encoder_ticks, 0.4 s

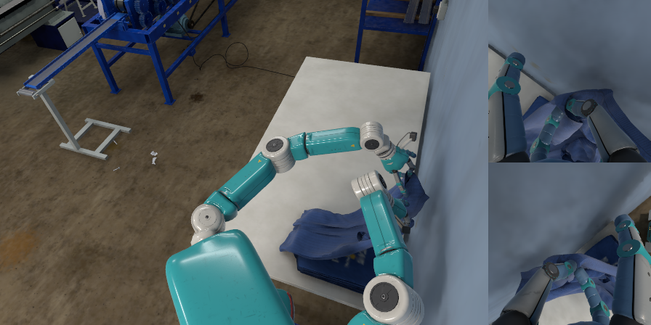R joints 122 16 -88 61 -88 94 117, 534 9 491, 46 -27 -84, -52 69 -51, 1, tips 0 3 121, 76 0 122, 0 18 121, -75 0 122. L joints 92 43 -62 58 -89 64 -16, 694 162 473, 54 -38 -75, 44 -64 63, 0, tips 0 -2 121, 75 0 122, 0 -16 121, -75 0 122. Torso joints 565. Base. Camera -13 -364 1425, 20 65 -74, 91 -40 -11
3431,2230,1048,2747,1047,3120,3374,1,0,3,121,76,0,122,0,18,121,-75,0,122,3093,2536,1339,2709,1031,2777,1868,0,0,-2,121,75,0,122,0,-16,121,-75,0,122,565,0,0,2048

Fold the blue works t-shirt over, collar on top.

3439,2241,1049,2764,1047,3127,3377,0,0,9,118,76,0,122,0,9,118,-75,0,122,3093,2540,1337,2725,1028,2777,1881,0,0,-12,115,75,0,122,0,-1,113,-76,0,121,565,0,0,2048
